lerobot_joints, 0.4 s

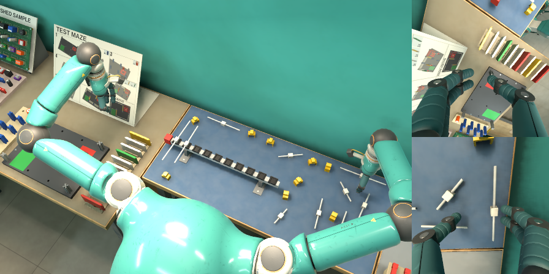R joints 136 84 -116 87 111 -74 24, 561 -387 32, 0 -1 -100, 100 0 0, 71, tips 0 -44 146, 12 44 147, -12 45 147. L joints 139 120 -81 105 -70 115 -135, 362 487 218, 0 0 -100, -90 -44 0, 24, tips 0 21 145, 12 -20 147, -12 -20 147. Torso joints 337. Base. Camera -244 -263 1262, 49 30 -82, 45 -89 -5
{"right_j1.pos": 136.2, "right_j2.pos": 83.9, "right_j3.pos": -116.3, "right_j4.pos": 87.3, "right_j5.pos": 110.7, "right_j6.pos": -73.6, "right_j7.pos": 23.9, "right_grip.pos": 57, "right_thumb_x.pos": 0.0, "right_thumb_y.pos": -44.1, "right_thumb_z.pos": 145.9, "right_index_x.pos": 11.5, "right_index_y.pos": 44.0, "right_index_z.pos": 146.5, "right_middle_x.pos": -11.5, "right_middle_y.pos": 44.8, "right_middle_z.pos": 146.9, "left_j1.pos": 139.4, "left_j2.pos": 120.1, "left_j3.pos": -80.8, "left_j4.pos": 105.4, "left_j5.pos": -70.3, "left_j6.pos": 115.0, "left_j7.pos": -135.0, "left_grip.pos": 19, "left_thumb_x.pos": 0.0, "left_thumb_y.pos": 21.1, "left_thumb_z.pos": 145.3, "left_index_x.pos": 11.5, "left_index_y.pos": -19.7, "left_index_z.pos": 146.8, "left_middle_x.pos": -11.5, "left_middle_y.pos": -19.7, "left_middle_z.pos": 146.8, "t1.pos": 337.2, "forward.pos": 0.0, "left.pos": 0.0, "turn_left.pos": 0.0}

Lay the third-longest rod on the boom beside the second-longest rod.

{"right_j1.pos": 134.9, "right_j2.pos": 83.9, "right_j3.pos": -116.3, "right_j4.pos": 87.8, "right_j5.pos": 110.1, "right_j6.pos": -71.7, "right_j7.pos": 24.3, "right_grip.pos": 48, "right_thumb_x.pos": 0.0, "right_thumb_y.pos": -39.0, "right_thumb_z.pos": 145.8, "right_index_x.pos": 11.5, "right_index_y.pos": 37.6, "right_index_z.pos": 146.9, "right_middle_x.pos": -11.5, "right_middle_y.pos": 38.3, "right_middle_z.pos": 146.9, "left_j1.pos": 139.4, "left_j2.pos": 120.1, "left_j3.pos": -80.8, "left_j4.pos": 105.4, "left_j5.pos": -70.3, "left_j6.pos": 115.0, "left_j7.pos": -135.0, "left_grip.pos": 19, "left_thumb_x.pos": 0.0, "left_thumb_y.pos": 21.0, "left_thumb_z.pos": 145.0, "left_index_x.pos": 11.5, "left_index_y.pos": -19.6, "left_index_z.pos": 147.0, "left_middle_x.pos": -11.5, "left_middle_y.pos": -19.6, "left_middle_z.pos": 147.0, "t1.pos": 337.2, "forward.pos": -0.2, "left.pos": -0.2, "turn_left.pos": 0.0}
